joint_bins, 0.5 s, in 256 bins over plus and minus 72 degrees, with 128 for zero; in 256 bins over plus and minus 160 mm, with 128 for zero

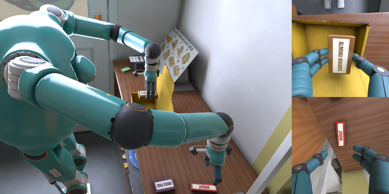R joints 85 68 -94 73 96 -61 -53, 568 -409 881, 17 -5 -98, 26 97 0, 58, tips 0 -38 145, 12 37 147, -12 37 147. L joints 71 35 -59 95 72 -97 -25, 448 72 883, 0 1 -100, 7 100 1, 49, tips 0 33 145, 12 -33 146, -12 -33 146. Torso joints 486. Base. Camera 188 -774 1533, 23 76 -61, 97 -22 8

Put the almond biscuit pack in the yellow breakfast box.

128 128 128 128 128 128 128 117 128 128 128 128 128 128 128 128 128 123 126 125 125 123 134 125 70 128 128 128 128 128 128 128 128 128 128 128 128 128
